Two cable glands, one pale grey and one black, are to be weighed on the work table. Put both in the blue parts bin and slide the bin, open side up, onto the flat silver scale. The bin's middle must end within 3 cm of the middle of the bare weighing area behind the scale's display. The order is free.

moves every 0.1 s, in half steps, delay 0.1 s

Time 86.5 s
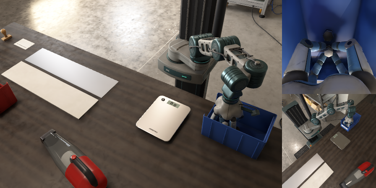C545 R570714413505600501402505482033t500474656i526500657m500525657r475500657e575661470

hold
R498496503500498500500
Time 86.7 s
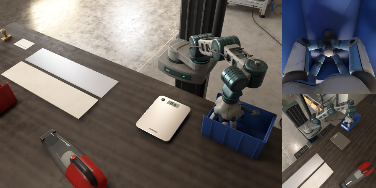C545 R570714413505600501402505482046t500468657i532500657m500532657r468500657e575661470

R498486503498496499500
R496464505497494498500
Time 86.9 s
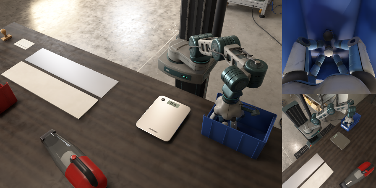C545 R570713413505600501402505482047t500467657i533500657m500533657r467500657e574660471

R496442505494488498500
R499424502490476497500
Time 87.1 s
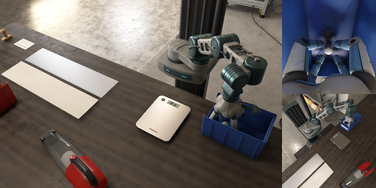C545 R570710413505600500402505480047t500467657i533500657m500533658r467500658e573657472

R505414497487464494500
R515424494487448494500
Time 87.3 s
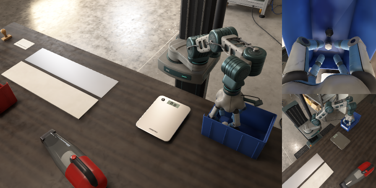C545 R570701413506600497404505472047t500467657i533500657m500533658r467500658e571651475

R522444489485434496500
R528460487485434496500
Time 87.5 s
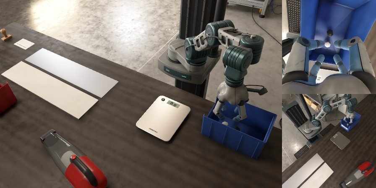C545 R572692412509599494411505455047t500467657i533500657m500533658r467500658e568646479

R528470487487442494500
R520478491490456497500
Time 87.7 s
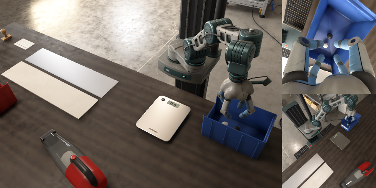C545 R575687410511599492425503433047t500467657i533500657m500533658r467500658e567645479

R512484494491472498500
R508492499496486499500
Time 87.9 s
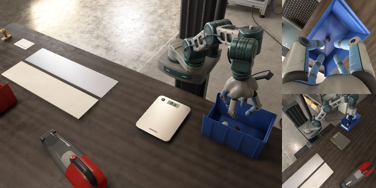C545 R578684408514599490438501421047t500467657i533500657m500533658r467500658e566646478

hold
R498506503500500497500
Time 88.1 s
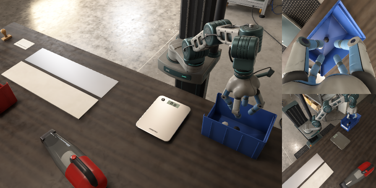C545 R579682408515598489443500418047t500467657i533500657m500533658r467500658e566646478

hold
hold
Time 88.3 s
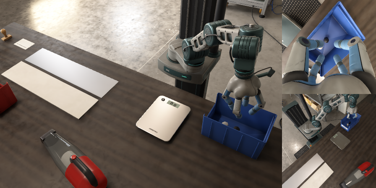C545 R579682407515598490443500417047t500467657i533500657m500533658r467500658e566647477

hold
hold
hold
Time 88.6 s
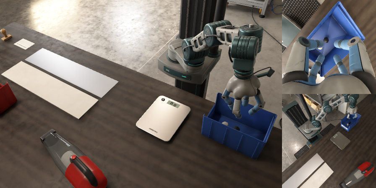C545 R579682407516598489443500418047t500467657i533500657m500533658r467500658e566647477

R499504504
hold
hold
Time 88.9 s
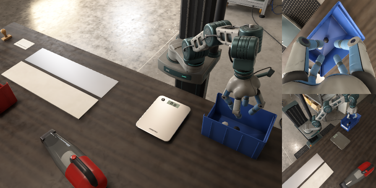C545 R579682407516598489443500418047t500467657i533500657m500533658r467500658e566647477

Ri501500501
Rt500495502i508500503m500505502r492500502
Rt500478505i529500506m500522505r467500505
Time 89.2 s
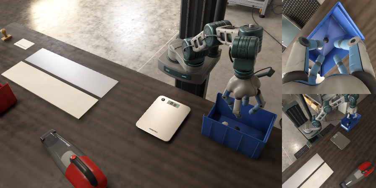C545 R579682407516598489443500418047t500467657i533500657m500533658r467500658e566647477

Rt500461505i565500496m500543504r435500497
Rt500452500i576500484m500552499r424500484
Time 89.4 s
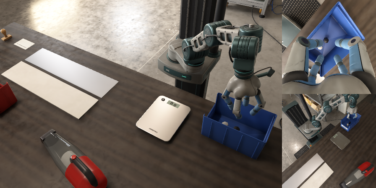C545 R579682407516598489443500418059t500461659i541500660m500538660r459500660e566647477

Rt500460495i558500482m500542495r444500482
Rt500476495i531500485
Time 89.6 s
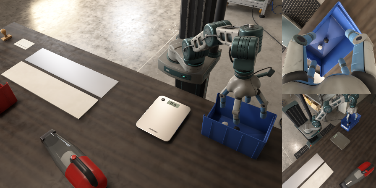C545 R579682407516598489443500418119t500431663i586500659m500568663r413500659e566647477

Ri514500490r486500490
Ri511500491m500504499r489500491
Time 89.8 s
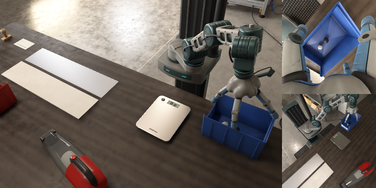C545 R579682407516598489443500418160t500410658i613500647m500589659r387500647e566647477

hold
R496512505
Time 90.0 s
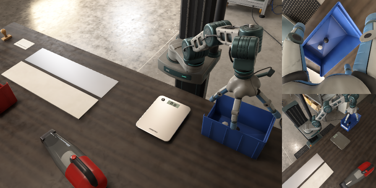C545 R579682407516598489443500418160t500407658i619500642m500593658r381500643e566647477

R496522505
R498536503
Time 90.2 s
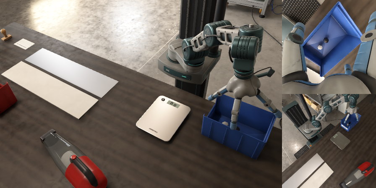C545 R579683407516598489443500418160t500407658i624500638m500593658r377500639e566647477

R500546503
R500546503
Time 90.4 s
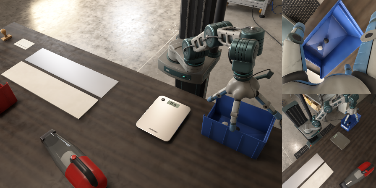C545 R579686407516598489443500418160t500407658i624500638m500593658r376500638e568648476

R502538504
R499524504e510502503
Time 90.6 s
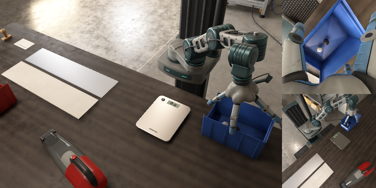C545 R580690407516598489443500418160t500407658i624500638m500593658r376500638e570650475

hold
hold
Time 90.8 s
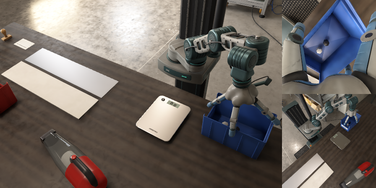C545 R580692407516598489443500418160t500407658i624500638m500593658r376500638e571652474

Rt500502500m500498500
Rt500512500m500488500
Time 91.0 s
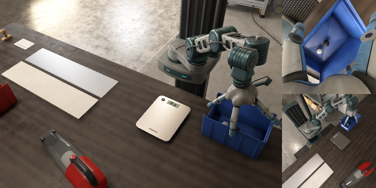C545 R580693407516598489443500418160t500407658i624500638m500593658r376500638e572652474

hold
Rt500510499m500492500
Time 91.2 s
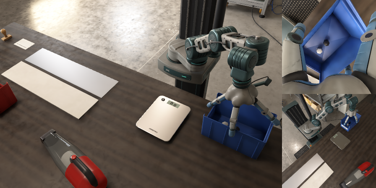C545 R580693407516598489443500418160t500410658i624500638m500590658r376500638e571652474

Rt500503500m500499500
Rt500506502i498500502m500488503r502500501
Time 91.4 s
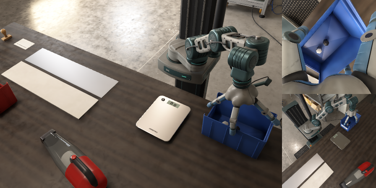C545 R580693407516598489443500418149t500417658i624500638m500585657r376500638e571652474

Rt500514504i495500505m500475505r505500504
Rt500519503i493500506m500466504r507500506
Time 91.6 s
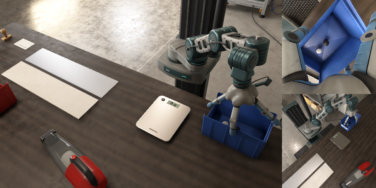C545 R580693407516598489443500418149t500418658i624500638m500585657r376500639e572652474

Ri493500506m500468504r507500505
R498500503t500521502i493500506m500467503r507500505
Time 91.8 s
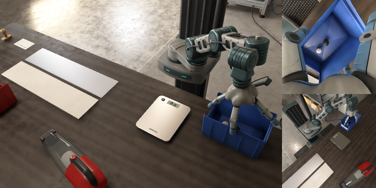C545 R580692407516598489443500418146t500418658i620500641m500583658r380500641e571652474

R498494503t500520502i493500505r507500505
R496484505i493500505r507500505
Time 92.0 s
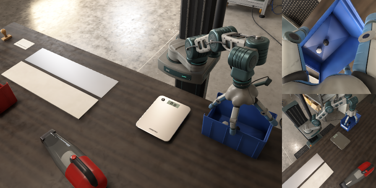C545 R580692407516598489443500418145t500419658i617500645m500583658r384500645e571652474

R497474507r507500505
R497472507i493500504r507500505
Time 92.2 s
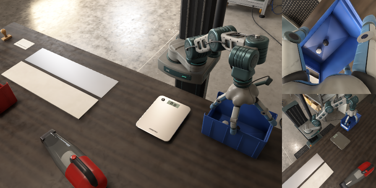C545 R580691407515598490443500418145t500419658i612500648m500583658r388500647e570651475

R498480506i494500504r507500504
R496490505i494500503r508500504
